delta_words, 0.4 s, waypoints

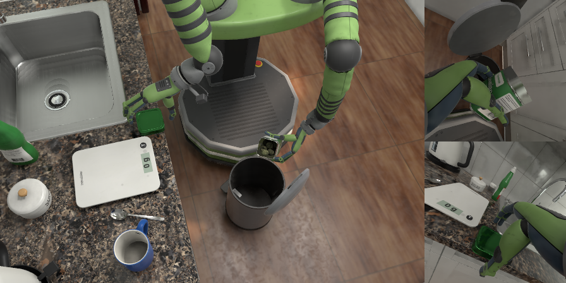R -166 900 574, -30 95 -8, -92 -31 -24, 106, tips 15 -20 143, 23 101 144, 6 101 144. L 249 1319 715, -93 35 11, -11 -56 82, 80, tips 15 7 145, 23 -88 144, 5 -89 144. Camera 1837, 1 88 48, 100 -1 0

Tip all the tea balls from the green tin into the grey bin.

R right 1 up 39 tipaway 0 close 1t500500500i500500500m500500500 L right 27 down 37 away 16 tipaway 3 tipright 2 close 15t501478504i499521498m500512498
